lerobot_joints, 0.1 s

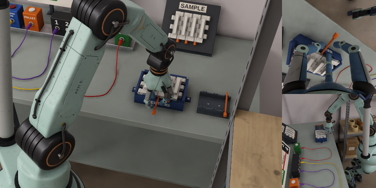R joints -15 16 114 -3 40 -121, 402 116 64, 1 2 -100, -75 66 0, 33, tips 0 -22 146, 19 11 147, -26 14 148. Torso joints 237. Base. Camera -173 -670 1054, 39 60 -70, 86 -51 4
{"j1.pos": -15.1, "j2.pos": 15.9, "j3.pos": 114.3, "j4.pos": -2.8, "j5.pos": 39.7, "j6.pos": -121.4, "grip.pos": 23, "thumb_x.pos": 0.0, "thumb_y.pos": -22.1, "thumb_z.pos": 146.2, "index_x.pos": 19.1, "index_y.pos": 11.1, "index_z.pos": 146.7, "middle_x.pos": -26.1, "middle_y.pos": 14.4, "middle_z.pos": 148.0, "t1.pos": 236.9, "forward.pos": 0.0, "left.pos": 0.0, "turn_left.pos": 0.0}

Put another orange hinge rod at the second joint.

{"j1.pos": -14.0, "j2.pos": 12.6, "j3.pos": 118.7, "j4.pos": -2.7, "j5.pos": 38.7, "j6.pos": -130.4, "grip.pos": 23, "thumb_x.pos": 0.0, "thumb_y.pos": -22.2, "thumb_z.pos": 146.2, "index_x.pos": 19.5, "index_y.pos": 11.0, "index_z.pos": 146.7, "middle_x.pos": -22.8, "middle_y.pos": 12.7, "middle_z.pos": 147.9, "t1.pos": 236.9, "forward.pos": 0.0, "left.pos": -0.1, "turn_left.pos": 0.0}
